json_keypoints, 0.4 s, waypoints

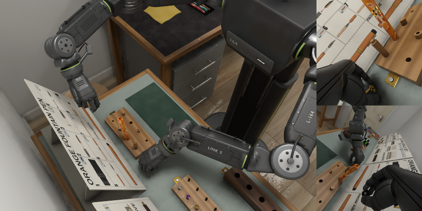R 624 -186 195, 0 0 -100, 6 100 0, 8, tips 12 30 104, 19 51 105, 5 51 105, -8 36 47, -18 35 43. L 563 21 13, 7 3 -100, -93 37 -6, 13, tips 11 -22 104, 13 -57 105, 5 -37 62, -9 -34 55, -18 -33 50. Base. Camera 791 344 917, -37 -45 -81, -78 63 0
{"right": {"points": [624.1, -186.1, 314.7, 623.1, -200.6, 194.7, 624.9, -172.3, 194.7], "thumb": [12.2, 29.7, 104.0], "index": [19.5, 50.7, 105.2], "middle": [4.8, 50.6, 104.7], "ring": [-8.3, 36.2, 46.9], "little": [-18.3, 35.0, 43.0]}, "left": {"points": [554.9, 18.2, 132.7, 548.4, 27.3, 12.1, 578.5, 15.2, 14.0], "thumb": [11.5, -21.8, 104.0], "index": [13.0, -57.0, 105.3], "middle": [5.4, -36.8, 62.2], "ring": [-8.6, -34.1, 55.0], "little": [-18.3, -32.8, 49.9]}, "base": [0.0, 0.0, 0.000]}

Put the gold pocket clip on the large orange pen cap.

{"right": {"points": [624.4, -186.1, 314.4, 623.6, -196.4, 194.4, 624.9, -176.5, 194.4], "thumb": [13.1, 39.3, 101.1], "index": [18.7, 45.8, 103.8], "middle": [5.6, 46.1, 103.0], "ring": [-8.4, 36.5, 46.8], "little": [-17.8, 34.3, 43.7]}, "left": {"points": [554.9, 18.1, 131.3, 551.8, 25.7, 10.9, 575.5, 16.2, 12.4], "thumb": [12.5, -25.8, 104.0], "index": [13.0, -52.1, 105.3], "middle": [5.3, -36.8, 61.5], "little": [-18.2, -33.1, 49.6]}}
